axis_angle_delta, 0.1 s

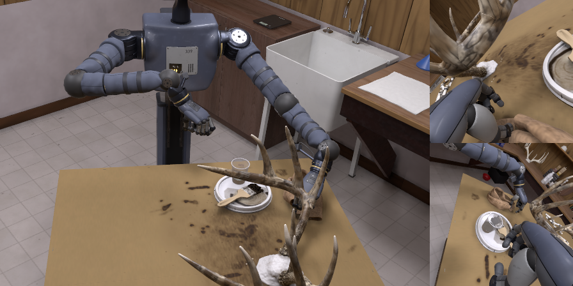R 481 17 1103, 0 0 -100, 47 88 0, 17, tips 17 24 106, 17 69 108, 6 44 74, -10 40 66, -21 40 60. L 724 327 950, 11 -16 -98, -75 63 -19, 20, tips 15 -22 125, 15 -71 126, 6 -44 74, -10 -40 66, -21 -39 60. Camera 1939 -231 2068, -81 17 -56, 17 98 6

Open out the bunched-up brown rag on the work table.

right position: 0.0 0.0 0.0; gripper: 1.8; index: 0.0 0.0 0.0; middle: 0.0 0.0 0.0; ring: 0.0 0.0 0.0; little: -0.1 0.0 -0.1
left position: 0.2 -0.1 -1.2; rotation: 0.64 0.77 0.00 7.7; gripper: 2.0; thumb: 0.0 0.0 0.0; index: 0.0 0.0 0.0; middle: 0.0 0.0 0.0; ring: 0.0 0.0 0.0; little: 0.0 0.0 0.0
